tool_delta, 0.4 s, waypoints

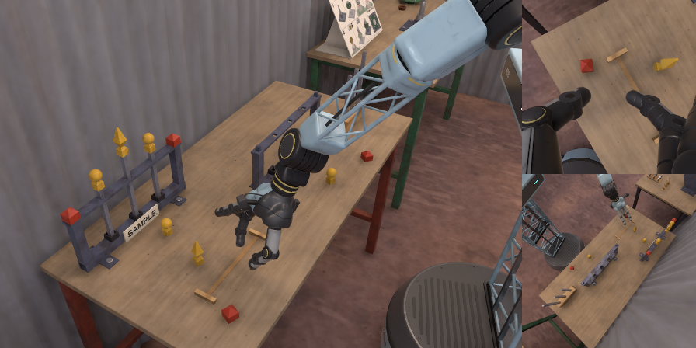R -27 815 763, -43 89 -17, -44 -4 90, 49, tips 0 -38 176, 30 121 160, 0 34 178, -30 124 157. Base. Camera 964, 0 61 79, 100 0 0

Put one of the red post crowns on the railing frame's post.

R514440587498506502499t500500500i500503497m500500500r500501500 B500500500
